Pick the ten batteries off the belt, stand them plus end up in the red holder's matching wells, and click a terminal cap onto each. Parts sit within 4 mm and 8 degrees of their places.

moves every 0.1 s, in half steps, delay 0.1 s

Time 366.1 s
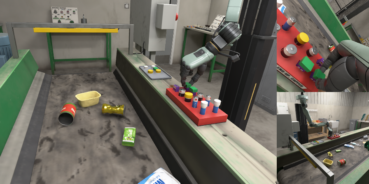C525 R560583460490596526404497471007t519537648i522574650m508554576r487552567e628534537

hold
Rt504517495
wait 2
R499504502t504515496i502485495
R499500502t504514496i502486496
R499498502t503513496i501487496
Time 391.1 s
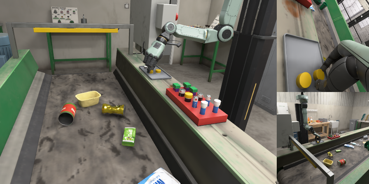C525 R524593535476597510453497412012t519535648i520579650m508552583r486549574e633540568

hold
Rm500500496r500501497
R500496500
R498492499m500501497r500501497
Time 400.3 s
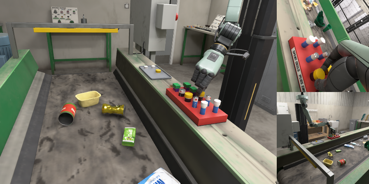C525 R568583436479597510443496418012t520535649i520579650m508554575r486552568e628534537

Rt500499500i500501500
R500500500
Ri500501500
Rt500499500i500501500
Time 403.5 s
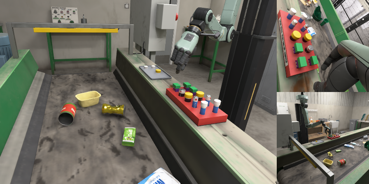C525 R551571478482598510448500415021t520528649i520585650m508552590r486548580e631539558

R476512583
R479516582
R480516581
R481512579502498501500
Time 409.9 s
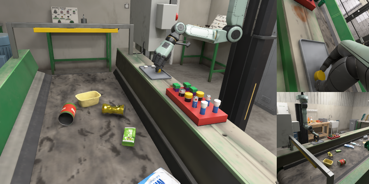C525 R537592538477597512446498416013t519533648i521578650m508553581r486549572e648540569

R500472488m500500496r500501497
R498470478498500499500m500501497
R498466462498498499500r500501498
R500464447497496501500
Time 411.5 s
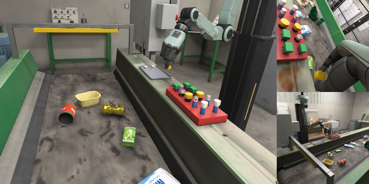C525 R542569479481598505450495414013t519534648i521579650m508554576r486552567e628539557

R517488413497502498500i502485496
R520492415497502498500t502513497i502487497
R520500419498504499500t502514497i502485496
R522508423499504497500
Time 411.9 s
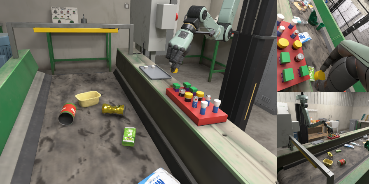C525 R546567460482598505447494415013t519534648i520578650m508554576r486552567e623537548

R523516430499502497500
R520524440501502498500
R514528455
R509528471500502500500
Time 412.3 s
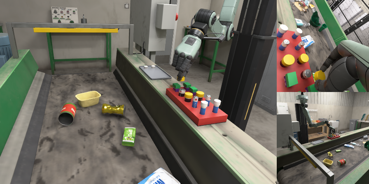C525 R550572447484599506446496416013t519534648i520578650m508554576r486552567e621534540

R506528485
R504524493t501512497i502488497
R501518498t501510497i502489497
R500510500t501505499i501494499m500501500
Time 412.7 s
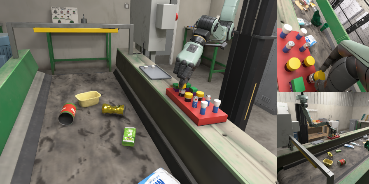C525 R551578444484599506445496417013t519534648i521578650m508554576r486552567e621534539

hold
Rt501506499m500500501r500500501
R500500500
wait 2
R500502500
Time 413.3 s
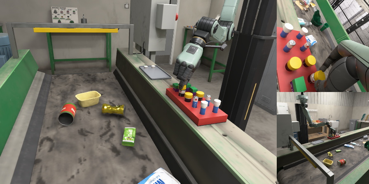C525 R551578444484599506445496417014t519533648i521579650m508554576r486552568e622534539

R503504499497500501500
R503504499
R500504500
hold
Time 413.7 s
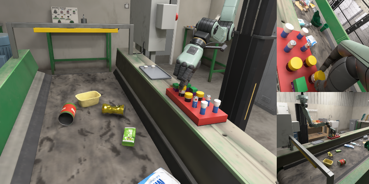C525 R552579444484599505445495417014t519533648i521579650m508554576r486552568e622534540

R500504500
hold
R501502498
R503500499502500501500
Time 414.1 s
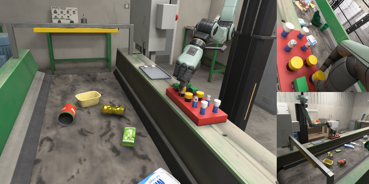C525 R552580444484599505445495417014t519533648i521579650m508554576r486552568e622534540

R503502499
R503502499503500504500
R503504499503500506500
R503504499503500506500
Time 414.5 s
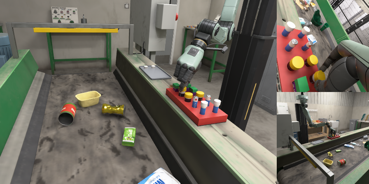C525 R552580444481598507445495417014t519533648i521579650m508554576r486552568e623534539

R501504498503500506500
hold
hold
hold
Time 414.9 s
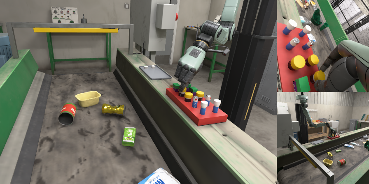C525 R552581444478597508445495416014t519533648i521579650m508554576r486552568e623534539

R500502500502500501500t501507498i501493498
R500504500
R501506498501500503500
R500506500m500500499r500500499
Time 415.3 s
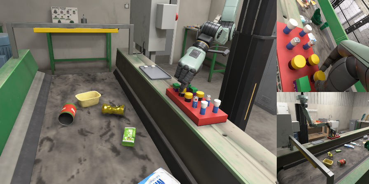C525 R552582443477597509445495416014t519533648i521578650m508554576r486552568e623534539

R502506501
R502506501t501509498i501492498
R502508501t501510498i501490498
Rt501512498i501488497
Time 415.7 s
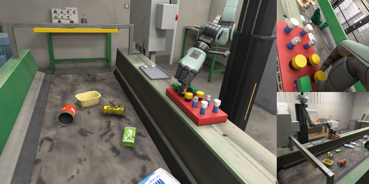C525 R552582443476597509445494416014t519533648i520578650m508554576r486552567e624534539

Rt502514497i502487497
R499506502501500498500t502516496i502485496
Rt503517495i503483495
hold
Rt502516496i502484495
R502502501t502514497i502486496
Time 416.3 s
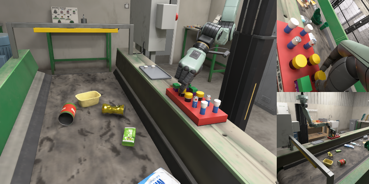C525 R552582444477597509445495416013t519534648i521578650m508554575r486552567e623534539

R502498501t502513497i502487497
R499496502t502512497i502488497
R499492502t501510498i501490498
R500492500t501505499i501494499
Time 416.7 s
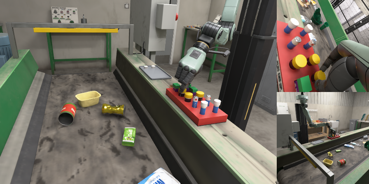C525 R552582444477597509445495416013t520534648i521578650m508554575r486552567e623534539

R500494500t501504499i501495499m500500501r500500501
Rm500500502r500499502
Rm500500503
Rt500505499i500495499r500499502
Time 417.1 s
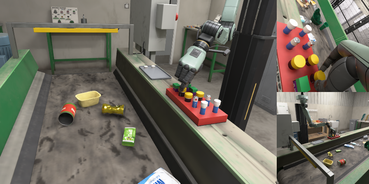C525 R552581444477597509445495416014t520533648i521579650m508554577r486551569e623534539

hold
hold
R500502500
R500504500
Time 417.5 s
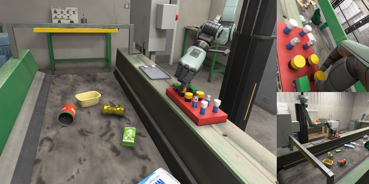C525 R552581444477597509445495416014t520533648i520579650m508554578r486550570e623534539

R500506500
R500506500t500503499i501496499m500500501
Rt500501500i500499500
Rt500499500i500501500m500500499
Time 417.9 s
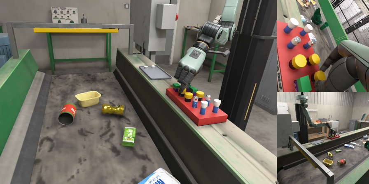C525 R552582444477597509445495416015t520532648i521579650m508554579r486550570e623534539

Rm500500499
Rt500499500i500501500
Rt500499500
Rt500497500i499503500
Rt500496500i499504500
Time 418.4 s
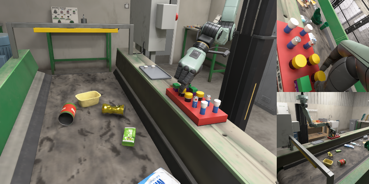C525 R552582444477597509445495416018t519530648i520581650m509554578r486550570e623534539

Ri499504500m500500502r500499502
Rt500499500m500499506r500499505
Rm499500507r500499506
R500494500m499501505r500499506
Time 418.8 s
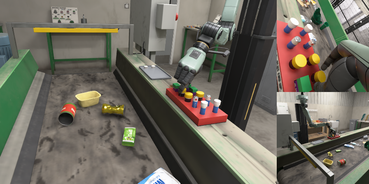C525 R552582444477597509445495416023t519527648i519585651m508553584r486549576e623534539

R500488500m500500503r500499504
R501478498m500500503r500500503
R501470498
R500466500m500500502
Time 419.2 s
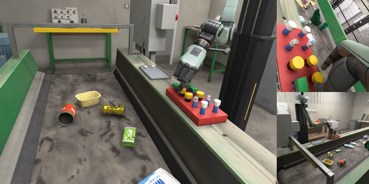C525 R552578443477597509445495416023t519527648i519586651m508553587r486549579e623534539

R500468500m500500502
R498478499
hold
Rm500500501
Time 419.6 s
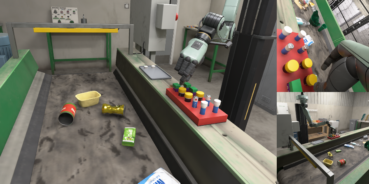C525 R552573443477597509445495416022t519528648i519586651m508553589r486549579e623534538

hold
R499500502t500501500i500496499
R498498508t501500500i500497499
R492494518t501504500i501494499m500500499r500500499
R484490532t500501500i500499500m500500501r500499500
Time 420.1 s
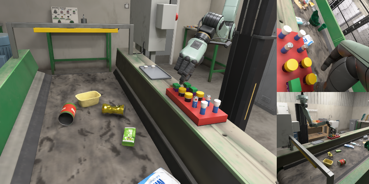C525 R551572446477597509445495416018t520530648i520581650m508553589r486549579e623534539

R478488547501502498500i500501500
R472490562502502497500t500504499i500497499m500500499
R467492571t500501500i500500501m499500500
R465498575502500497500t500501500i500499500
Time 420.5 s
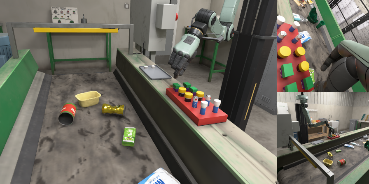C525 R545570458479597510445496417016t520532648i520580650m508552589r486548579e623536545

R467502575t500505499i501496499m500500498r500501498
R470506577504502497500t500499500i500499500m501500500r500501500
R473508577t499499501i499501501m500500501
R475510578501502498500
